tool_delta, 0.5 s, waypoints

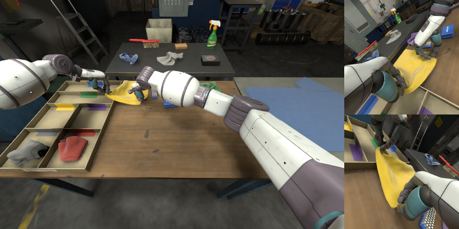R -203 587 613, 0 100 0, -58 0 82, 2, tips 22 50 150, 29 70 153, 6 74 153. L -412 515 611, 0 100 0, -55 0 -83, 0, tips 20 -57 150, 32 -69 154, 6 -62 151. Base. Head 0 50. Camera 1407, 0 77 64, 100 0 0

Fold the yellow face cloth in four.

R500500503500500500498t500510497i501494498m500497500 L499499501t504483492i497516493m500502499 E499500
